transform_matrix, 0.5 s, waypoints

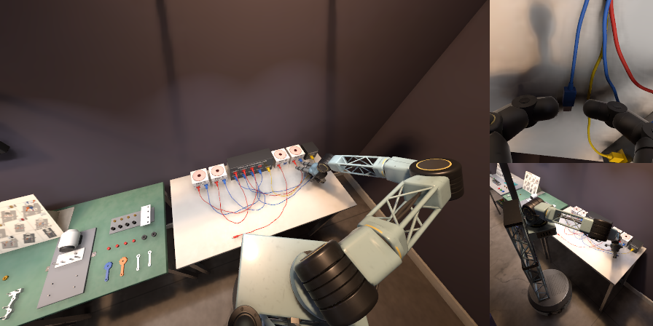R 740 -222 927, 26 -3 -96, 62 77 15, 27, tips 0 -27 158, 30 125 157, 0 24 160, -30 122 160. Base. Head 6 53. Camera 14 210 1988, 60 6 -80, 10 -100 0
matrix: -0.738 0.621 0.265 0.740 0.639 0.769 -0.025 -0.222 -0.219 0.151 -0.964 0.927; gripper: 0.027; thumb: 0.000 -0.027 0.158; index: 0.030 0.125 0.157; middle: 0.000 0.024 0.160; ring: -0.030 0.122 0.160
base: 0.000 0.000 0.000
head: 0.098 0.921

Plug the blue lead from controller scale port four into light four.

matrix: -0.782 0.568 0.257 0.742 0.574 0.817 -0.061 -0.220 -0.245 0.100 -0.964 0.908; gripper: 0.023; thumb: 0.000 -0.025 0.158; index: 0.030 0.124 0.157; middle: 0.000 0.022 0.160; ring: -0.030 0.127 0.155
